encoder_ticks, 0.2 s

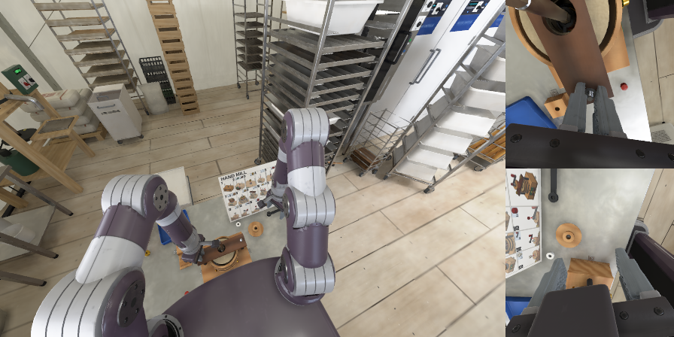R joints 19 36 -2 137 -1 9 53, 334 -282 281, 0 0 -100, -94 -35 0, 68. L joints -22 25 42 113 66 0 15, 304 91 205, 0 0 -100, -86 52 0, 15. Torso joints 904. Base. Camera 16 -32 979, 63 -26 -73, -39 -92 0
2259,2458,2024,3610,2033,2146,2645,68,1798,2333,2530,3329,2803,2046,2213,15,904,0,0,2048

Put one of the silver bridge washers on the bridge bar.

2259,2458,2024,3610,2033,2146,2645,68,1798,2330,2545,3317,2803,2047,2214,0,904,0,0,2048
